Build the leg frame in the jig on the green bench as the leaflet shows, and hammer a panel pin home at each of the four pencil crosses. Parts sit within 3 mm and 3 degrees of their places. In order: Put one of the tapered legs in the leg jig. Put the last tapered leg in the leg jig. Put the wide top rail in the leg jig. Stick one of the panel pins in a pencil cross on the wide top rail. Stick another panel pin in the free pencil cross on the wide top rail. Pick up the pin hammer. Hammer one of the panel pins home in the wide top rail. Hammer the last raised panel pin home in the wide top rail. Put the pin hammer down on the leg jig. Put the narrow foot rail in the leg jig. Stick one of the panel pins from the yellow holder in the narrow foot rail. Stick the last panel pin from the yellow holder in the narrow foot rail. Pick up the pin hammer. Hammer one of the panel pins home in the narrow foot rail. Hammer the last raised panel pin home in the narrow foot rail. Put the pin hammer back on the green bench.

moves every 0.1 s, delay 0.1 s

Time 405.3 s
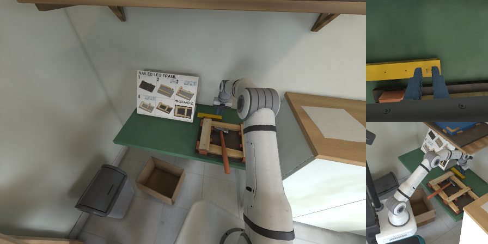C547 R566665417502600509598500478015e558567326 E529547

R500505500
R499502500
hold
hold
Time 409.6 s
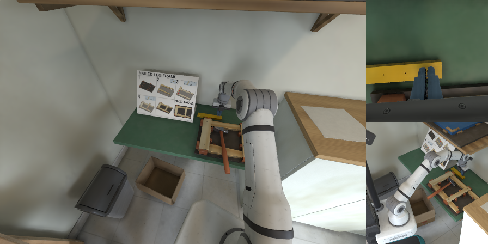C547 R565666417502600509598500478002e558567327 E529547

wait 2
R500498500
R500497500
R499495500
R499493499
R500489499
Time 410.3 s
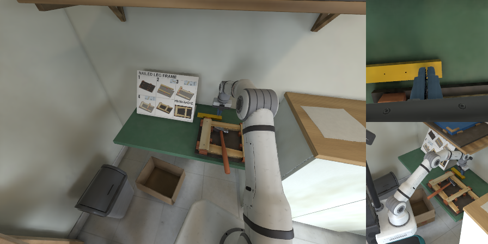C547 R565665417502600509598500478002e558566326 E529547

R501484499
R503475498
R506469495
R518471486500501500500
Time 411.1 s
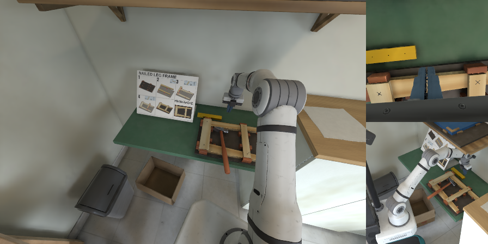C547 R581650405502600508597500475002e565552316 E529547

R542501467498504500500
R541503469499504500500
R536506473499503500500
R525512482499502500500
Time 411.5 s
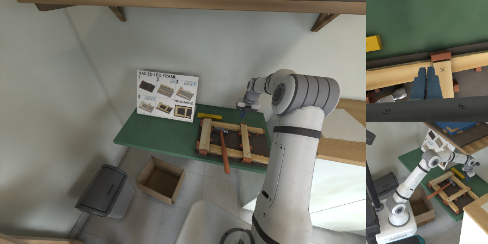C547 R597651392502600506595500470002e573547309 E529547

R513515491
R504511497
R501504499
hold
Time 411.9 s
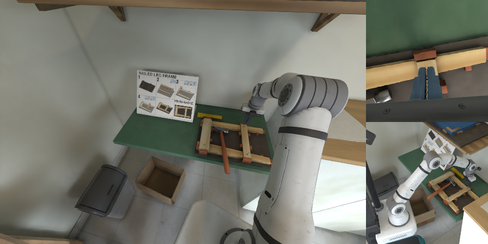C547 R601655390502600506595500469002e574548310 E529547

hold
R500501500500500500490
hold
R500502500
hold
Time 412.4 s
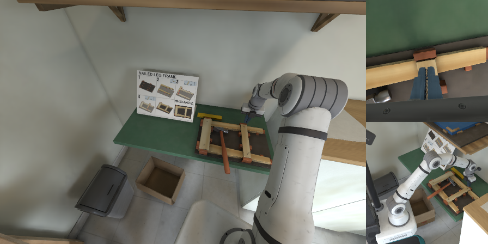C547 R601656390502600506595500469002e575548310 E529547

hold
hold
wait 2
R499502498499500501500
R498505497497500501500
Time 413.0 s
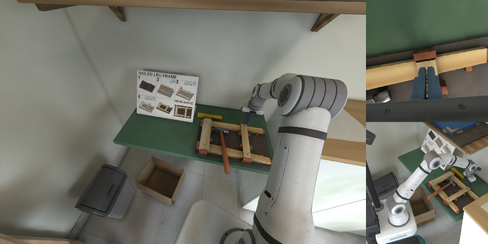C547 R601656390501600505595500469002e575549310 E529547

R499506497497500501500
R500505499
R500503500
R500504500
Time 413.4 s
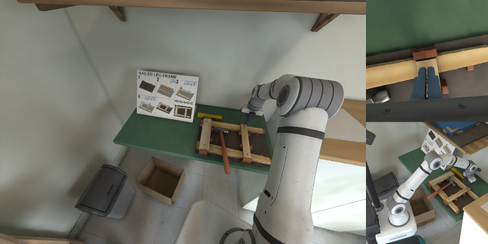C547 R600658389501600503595500469002e575550311 E529547

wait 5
R500505500
R501505499500500499500
R502506498498500494500
R502506498496500489500
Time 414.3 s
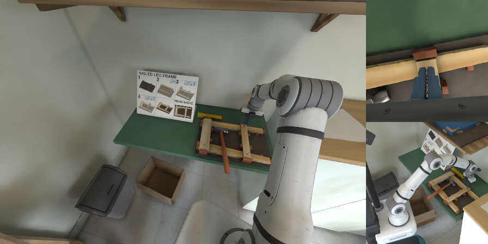C547 R601658389502600503595499469002e574550312 E529547

R501506499496500490500
hold
hold
hold
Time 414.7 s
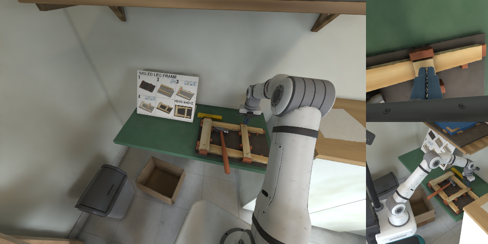C547 R601658389512599499594488469001e572550313 E529547

hold
R501506499499500497500
R502507499498500493500
R502507499497500491500
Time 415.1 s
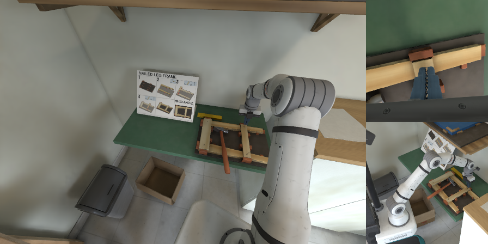C547 R602658389515599498594485469001e571550313 E529547

R501507500496500491500
R501507500497500491500
R501507500498500492500
hold
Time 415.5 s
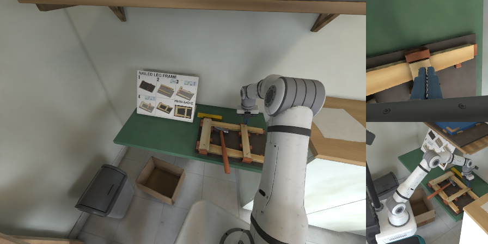C547 R602658389526596494592474470002e569552315 E529547

R501507500499500499500
hold
hold
hold
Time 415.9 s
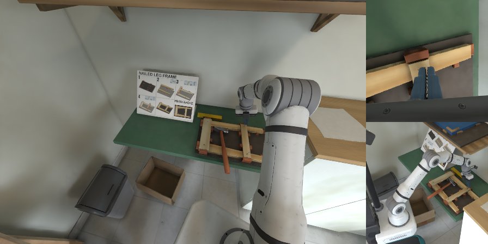C547 R602658389530595493591470470002e568552315 E529547

R501508499499500497500
R501508499498500494500
R500508499497500492500
R500509500497500492500
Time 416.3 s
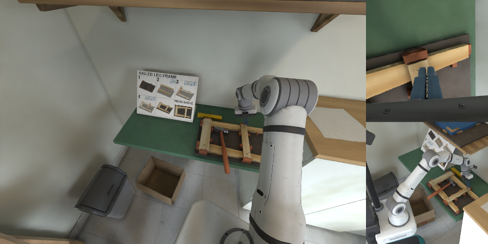C547 R603658389537593492588463471002e566553316 E529547

R501509500497500492500
R501509500497500493500
hold
R501509500
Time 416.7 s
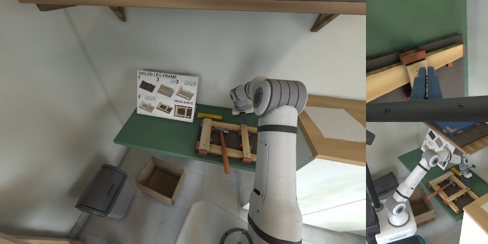C547 R603658389545588488584453473002e564555318 E529547

hold
hold
hold
R501509499499500497500
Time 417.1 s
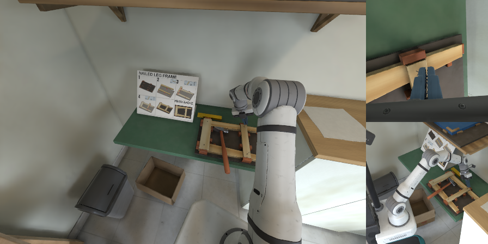C547 R603658389545588488584453473002e564555319 E529547

R501509499498500494500
R500509499497500493500
R500509499497500493500
R500509499497501493500
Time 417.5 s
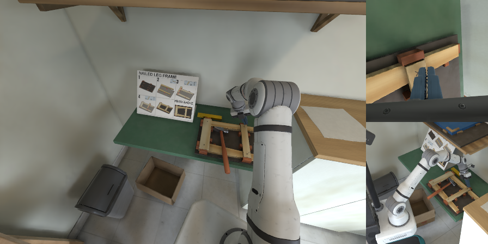C547 R603658389554583486579444474002e561557320 E529547

R500509500498500493500
hold
hold
hold
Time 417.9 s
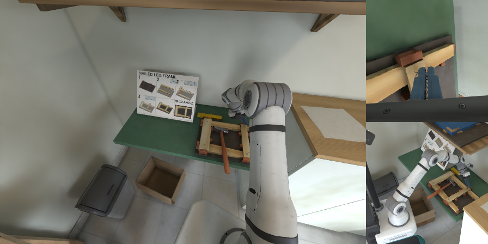C547 R603658389560578484575438476002e560559322 E529547

hold
hold
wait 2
R500510500
R499511500499501501500
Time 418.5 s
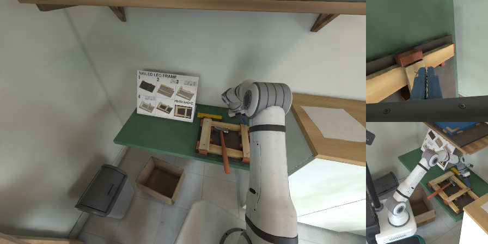C547 R603658389560578484575438475002e559559322 E529547

hold
R499511500
hold
hold
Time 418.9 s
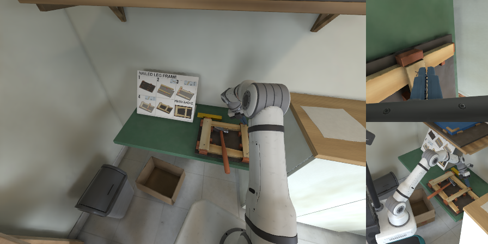C547 R602658389560578483574437475002e559559323 E529547

hold
hold
hold
R500511500
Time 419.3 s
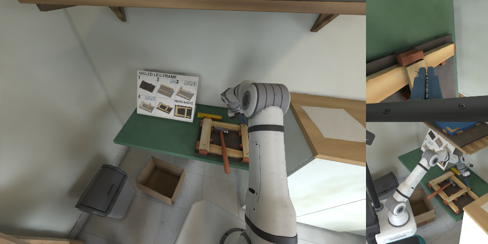C547 R602658389560578483574437475002e559559323 E529547

R499510500
hold
hold
hold
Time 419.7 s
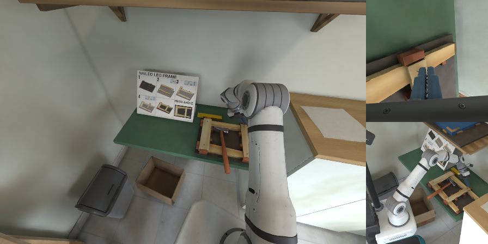C547 R602658390560578483574438475001e559559322 E529547

hold
hold
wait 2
R502511499
R502512499
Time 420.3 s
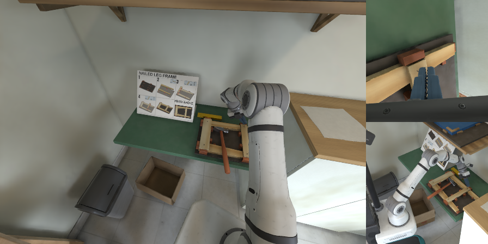C547 R602658390560578483574438475001e559559322 E529547

R502513498
R502514498
hold
R502515498500500502500
hold
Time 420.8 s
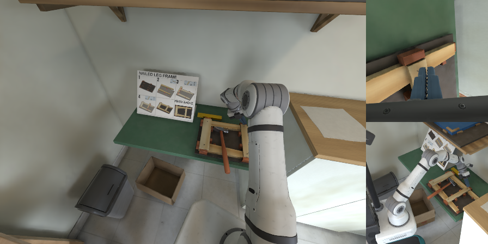C547 R602658389560578483574437475001e559559323 E529547

hold
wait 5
R501512499
hold
R501511499
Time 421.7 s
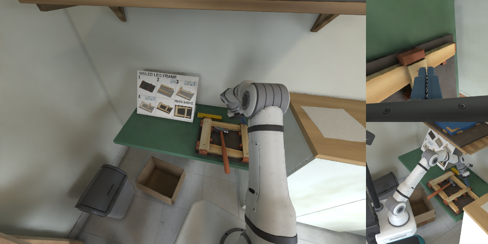C547 R602658389560578483574437475001e559559322 E529547

hold
hold
hold
hold
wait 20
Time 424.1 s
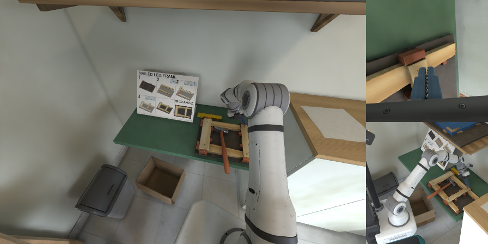C547 R602658389560578483574438475001e559559322 E529547

hold
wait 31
R502510500502500508500
R501509500504500515500
R501509499506500519500
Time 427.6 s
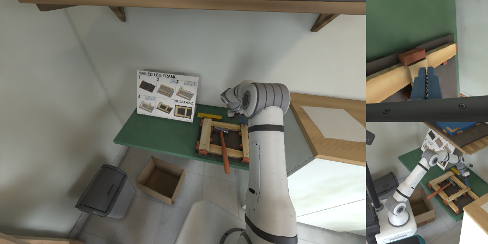C547 R602658389558580484576440475001e560559322 E529547

R500509499506500519500
R500508500506500519500
R500507500506500518500
R499506500506500518500
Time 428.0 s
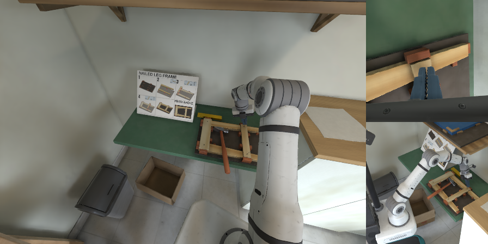C547 R601659389536593491588463471001e565553317 E529547

R499505500505500518500
R499504500505500517500
R499503500505500515500
R499502500504500512500
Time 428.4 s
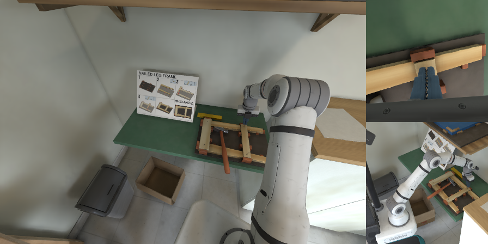C547 R600659389511599499595489469002e573550312 E529547

R499501500503500509500
hold
R499501500501500502514
R500501500500500500512
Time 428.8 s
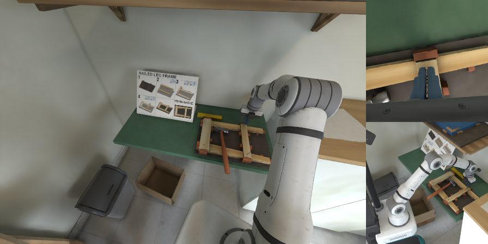C547 R600659389501600503595500469002e575550311 E529547

hold
hold
hold
R500496500
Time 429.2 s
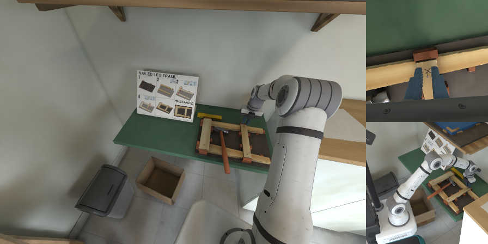C547 R600659389501600503595500469014e575550311 E529547

R499490500
R499483500
R500479500
R501481500
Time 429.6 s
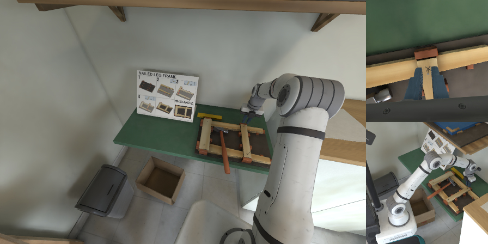C547 R600655389501600503595500469014e574549310 E529547

R500486500
R500492500
hold
R500500500
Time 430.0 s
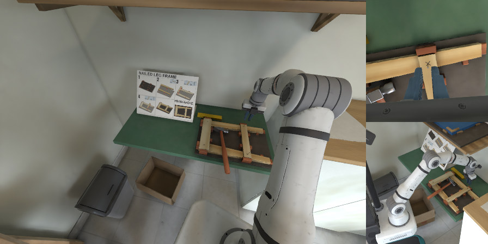C547 R600649389501600503595500469014e574547308 E529547

hold
R499499500
R496492498
R490485496500500500519
R477484490499499498500
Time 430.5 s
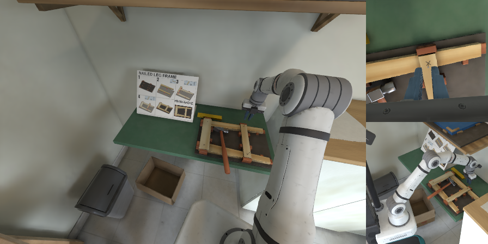C547 R599647389501600503595500469014e572545307 E529547

R465489485498498496500
R459494483496495491500
R460497482495493487500
R461499483494492485500
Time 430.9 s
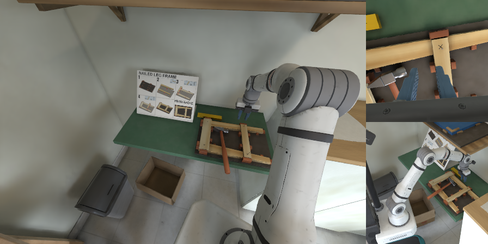C547 R587643384507600500596493472032e565540303 E529547

R460499483494492484500
R460500483494492484500
R460502483494492485500
R461506486495493487500
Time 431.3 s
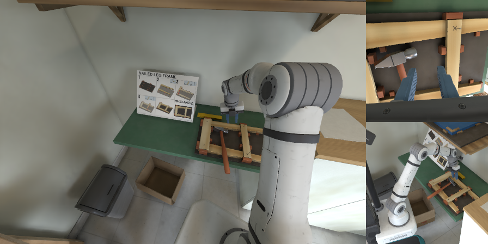C547 R570643376532595494594467486033e549536301 E529547

R462510491496494489500
R471514496497496493500
R481516500
R491510501
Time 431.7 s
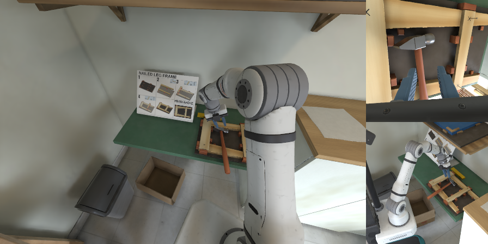C547 R557647373545589492589455495033e542538302 E529547

R497504501
hold
hold
hold
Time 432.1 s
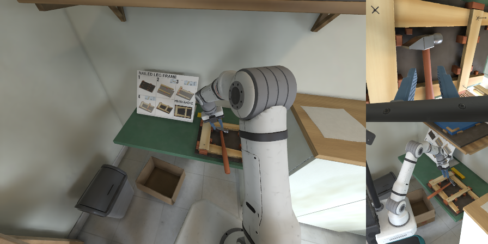C547 R555649373545589492589455495033e540540304 E529547

R505510499
R511522498
R515531497
R515532497
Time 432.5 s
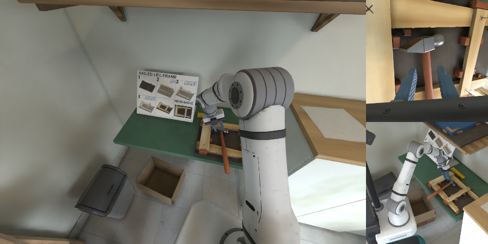C547 R558657373545589492589455495033e542543307 E529547

R512526498
R509519498
R508513498
R507511498
